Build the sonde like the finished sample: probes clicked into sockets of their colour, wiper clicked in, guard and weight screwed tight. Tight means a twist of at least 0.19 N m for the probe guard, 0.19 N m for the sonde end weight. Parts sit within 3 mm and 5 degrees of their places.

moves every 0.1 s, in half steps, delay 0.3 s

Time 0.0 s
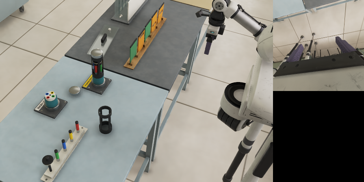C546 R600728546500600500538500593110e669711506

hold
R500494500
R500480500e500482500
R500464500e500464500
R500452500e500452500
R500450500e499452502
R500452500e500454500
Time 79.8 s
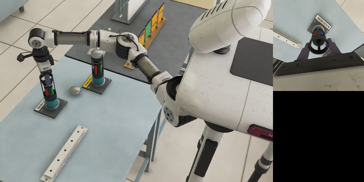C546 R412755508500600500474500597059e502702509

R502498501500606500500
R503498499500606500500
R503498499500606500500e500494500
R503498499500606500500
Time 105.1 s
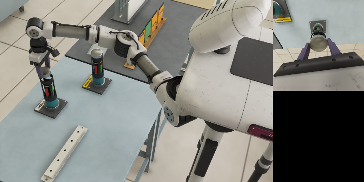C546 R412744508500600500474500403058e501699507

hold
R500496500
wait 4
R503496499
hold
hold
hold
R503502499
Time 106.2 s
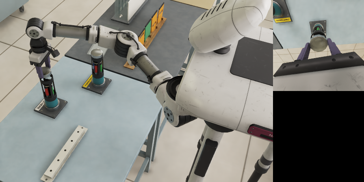C546 R412744508500600500474500403058e501699508

R505508498
R505510498
R503510499
R500508500
R500508500
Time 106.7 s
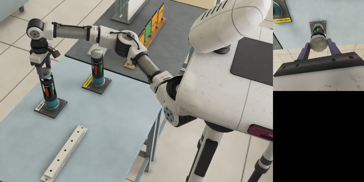C546 R412745508500600500474500403058e502700508

R500506500
hold
R503500499
hold
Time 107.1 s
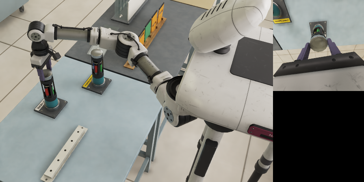C546 R412747508499600500474500404059e502702509

hold
R503500499501544498500
R503500499501590498500e501494498
R503500499500610500500
R503500499500612500500e500492500
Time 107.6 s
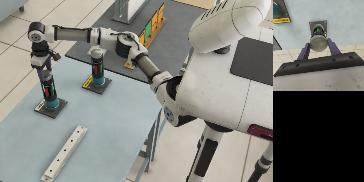C546 R412748508499600500471500404058e502702509

R503500499498612499500
R503500499498612499500e496494498
R503500499498612499500
R503500499498612499500e503490499
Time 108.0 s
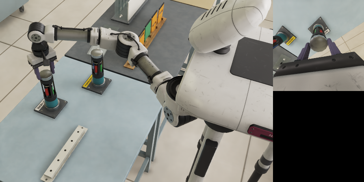C546 R412748508499600501417500444058e502701509

R503500499498612499500
R504500500500614500500
R504500500500614500500e502494501
R504498500500612500500
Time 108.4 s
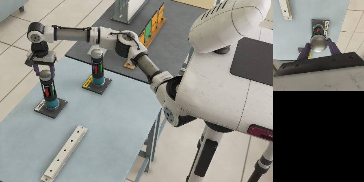C546 R412748508500600500405500531058e502699508

R504498500500612500500e504488500
R504498500498612499500
R504498500499612497500e499492497
R507498499499612497500
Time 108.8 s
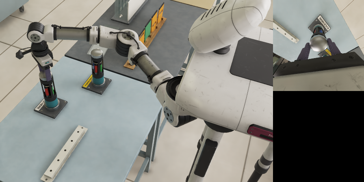C546 R412748508499600500457500591058e502698508

R505498498498612499500e504490500
R505498498498612499500
R505498498498614499500e501488498
R505498498498614499500
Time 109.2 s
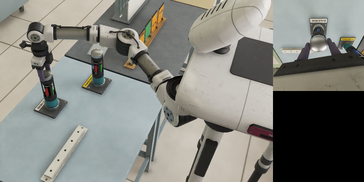C546 R412748508499600501536500593058e502696508

R505498498498612499500e503486497
R506498496498612499500
R506498496497612501500e504488500
R506498496497612501500
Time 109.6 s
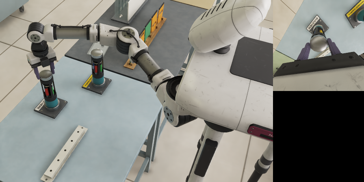C546 R412748508500600501593500537058e502694507

R506496496497612501500e504486500
R504496495499612502500
R504496495500612500500e503484497
R503496497500604500500
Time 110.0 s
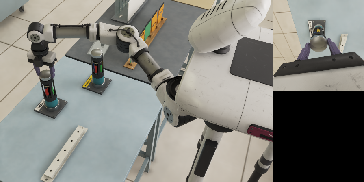C546 R412748508500600500591500458058e503692507

R503496497500568500500
hold
hold
hold
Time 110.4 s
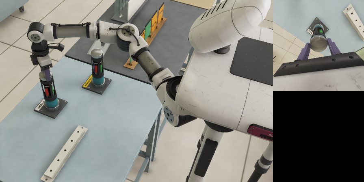C546 R412748508500600500538500407058e503690506

R503498497500500500514
hold
hold
hold
hold
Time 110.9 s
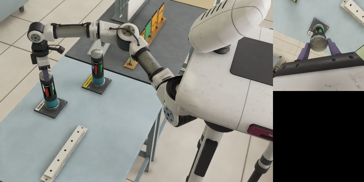C546 R412748508500600500533500406058e503690506

hold
R500502500500476500500
R500500500500432500500e496504500
R497500501500400500500
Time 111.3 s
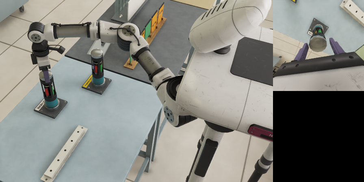C546 R413748508500600500533500406072e503690506

R498500499500390500500e499510502
R501502498500388500500
R502500501500386500500e503508503
R500500500500386500500
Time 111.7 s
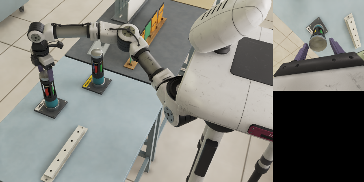C546 R412748508500600500582500443072e503692507

R500500500500388500500
R500500500500388500500e499510502
R500500500500388500500
R498500499500388500500e496510500
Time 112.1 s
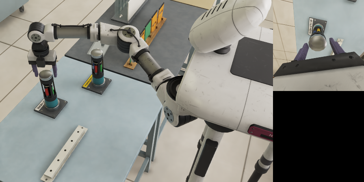C546 R413748508500600500598500522072e503694508

R498500499500386500500
R500500500500386500500e497506501
R502500501500388500500
R500500500502388501500e497504501
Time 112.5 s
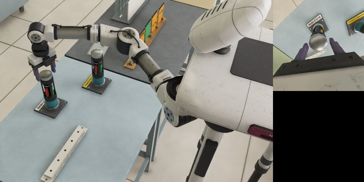C546 R412748508500600500550500586072e502697508

R500502500500388500500
R500500500500388500500e502504501
R500500500500386500500
R500498500500386500500
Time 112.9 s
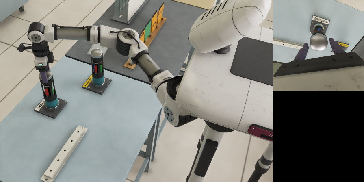C546 R412748508500600500471500596072e502698508

R500500500500388500500e496506500
R499500502502388501500
R500500500502388501500e502500501
R500500500500388500500
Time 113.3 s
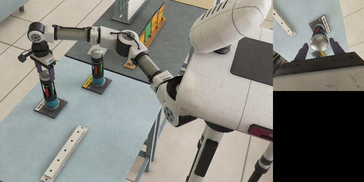C546 R412748508500600500410500543072e502700508

R500500500500386500500
R500502500500386500500e497506501
R500500500500388500500
R500498500500388500500e500500500
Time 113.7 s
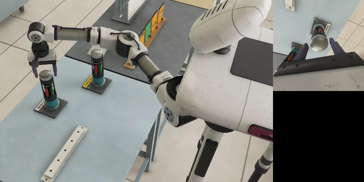C546 R412748508500600500407500463072e502701509

R500500500500388500500
R500500500500412500500
R500500500500456500500
R500502500500488500500
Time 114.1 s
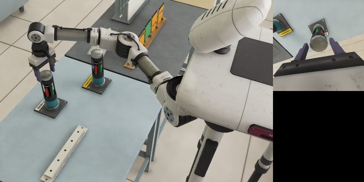C546 R412748508500600500454500411072e502702509

hold
R500500500500500500477
hold
hold
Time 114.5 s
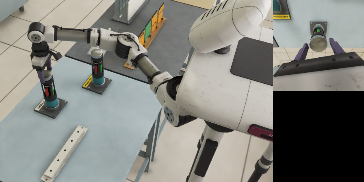C546 R412748508500600500483500401072e502703509

hold
hold
hold
R500500500500524500500e498492499
R500500500500564500500
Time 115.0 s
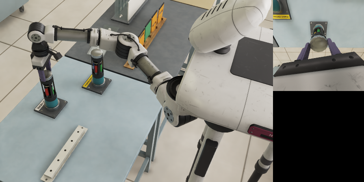C546 R412748508500600500483500401058e502703509

R500500500500594500500e498496499
R500500500500604500500
R500500500500606500500e503492499
R500500500500606500500
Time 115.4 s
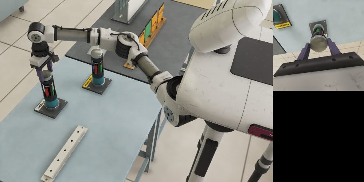C546 R412748508500600500446500416058e502702509

R502500501500606500500e500494500
R501500503500608500500
R503500503500608500500e502494501
R503498503500606500500
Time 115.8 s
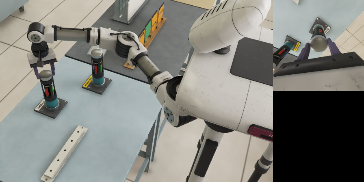C546 R412748507500600500403500477058e502701508

R505498502500606500500e504490502
R505498502500606500500
R505498502501606498500e503490499
R507498503501606498500
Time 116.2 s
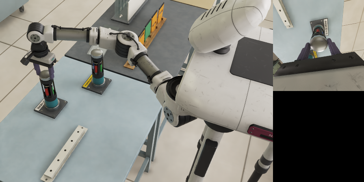C546 R412748507500600500415500552058e502700508

R508498501501606498500e506490501
R508498501501608498500e504488500
R509498500499608497500e503488499
R509498500499606497500e503490499
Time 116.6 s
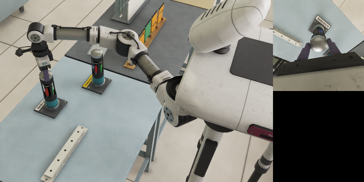C546 R411748508499600500476500597058e502698508

R509498500499606497500e503490499
R508498497499606497500e501492498
R508498497497606497500
R508498497497606497500e497492497
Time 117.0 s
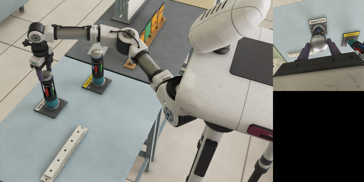C546 R411748508499600501551500586058e503696508

R506498496498606499500
R506498496498604499500e503488499
R504498495498604499500
R504498495498606499500e502488496
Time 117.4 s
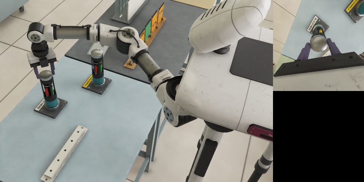C546 R412749509499600501597500525058e503694507

R504498495498606499500
R504498495498606499500
R502498495498606499500e502484496
R502496496500606500500
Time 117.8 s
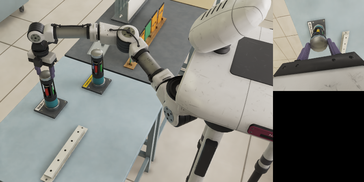C546 R412749508500600500591500459058e503693507

R502496496500582500500
R502496496500540500500
hold
hold
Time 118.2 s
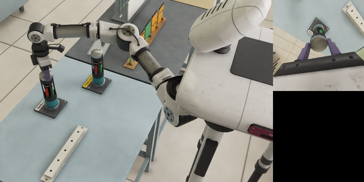C546 R412749508500600500538500407058e503690506

R501496498500500500514
hold
hold
hold
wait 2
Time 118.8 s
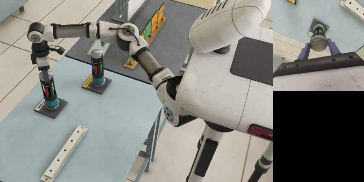C546 R412749508500600500528500404058e503690506

R500502500500492500500
R500500500500456500500
R500500500500418500500e499506502
R500500500498398499500
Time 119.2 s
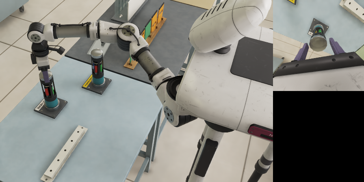C546 R412748508500600500530500405072e503690506

R501500498500394500500
R500500500500394500500e501508503
R498500499500394500500
R498500499500394500500
